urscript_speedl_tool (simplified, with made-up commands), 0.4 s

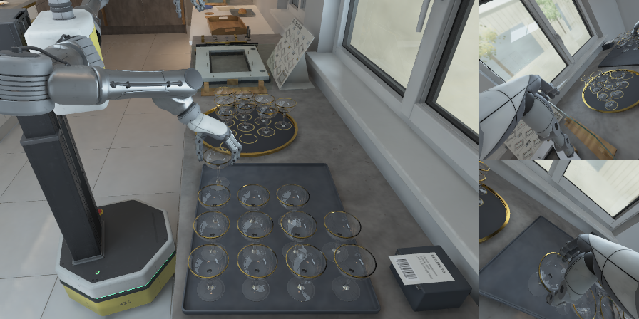R -65 548 785, 1 100 0, 100 -1 -6, 77, tips 11 5 134, 25 99 135, 7 98 135, -11 93 131. L -227 319 1594, 28 95 -12, -87 31 38, 104, tips 9 10 133, 25 -112 135, 6 -113 135, -11 -113 131. Base. Camera 704, 0 58 81, 100 0 0

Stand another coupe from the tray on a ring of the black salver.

right: speedl(in_tool([0.174, 0.049, -0.027, 0.00, 0.00, 0.00]), a=5)
right: rq_move(101)
right: set_thumb([0.000, 0.000, 0.000])
right: set_index([0.000, 0.000, 0.000])
right: set_middle([0.000, 0.000, 0.000])
right: set_ring([0.000, 0.000, 0.000])
left: speedl(in_tool([-0.001, 0.000, 0.000, 0.00, 0.00, 0.00]), a=5)
left: rq_move(0)
left: set_thumb([0.000, 0.000, 0.000])
left: set_index([0.000, 0.000, 0.000])
left: set_middle([0.000, 0.000, 0.000])
left: set_ring([0.000, 0.000, 0.000])
set_base([0.000, 0.000, 0.000])
